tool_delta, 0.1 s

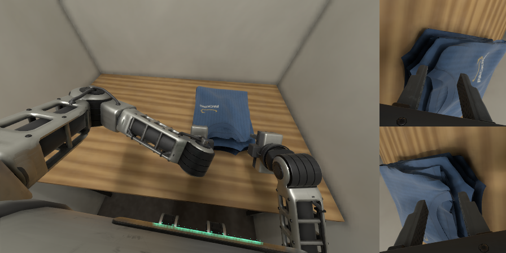R 227 402 237, 8 70 71, -8 71 -70, 42. L 33 402 260, 9 71 70, 9 -71 70, 42. Base. Head 8 52. Camera 528, 0 79 61, 100 0 0

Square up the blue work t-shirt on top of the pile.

R500500499500500500500 L500500500 B480500500 E500500
